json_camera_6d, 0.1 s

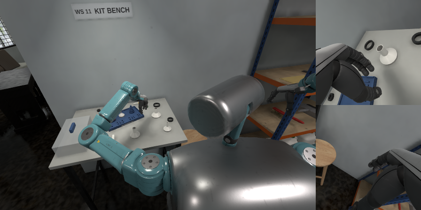R 586 5 681, 4 84 53, -7 -53 85, 96, tips 15 -12 123, 21 106 124, 4 106 125. L -93 31 899, 4 84 54, -28 52 -80, 36, tips 15 -21 124, 24 -72 125, 7 -72 125. Base. Camera 616, -4 -84 -53
{"right": {"position": [0.586, 0.005, 0.681], "rotation": [-0.997, 0.071, -0.035, -0.068, -0.530, 0.845], "gripper": 0.096, "thumb": [0.015, -0.012, 0.123], "index": [0.021, 0.106, 0.124], "middle": [0.004, 0.106, 0.125]}, "left": {"position": [-0.093, 0.031, 0.899], "rotation": [0.959, 0.123, -0.256, -0.282, 0.525, -0.803], "gripper": 0.036, "thumb": [0.015, -0.021, 0.124], "index": [0.024, -0.072, 0.125], "middle": [0.007, -0.072, 0.125]}, "base": [0.000, 0.000, 0.000]}

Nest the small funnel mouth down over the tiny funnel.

{"right": {"position": [0.586, 0.005, 0.681], "rotation": [-0.997, 0.071, -0.035, -0.067, -0.530, 0.845], "gripper": 0.096, "thumb": [0.015, -0.012, 0.123], "index": [0.021, 0.106, 0.124], "middle": [0.004, 0.106, 0.125]}, "left": {"position": [-0.052, 0.039, 0.883], "rotation": [0.899, 0.202, -0.389, -0.436, 0.493, -0.752], "gripper": 0.036, "thumb": [0.015, -0.021, 0.124], "index": [0.024, -0.072, 0.125], "middle": [0.007, -0.072, 0.125]}, "base": [0.000, 0.000, 0.000]}
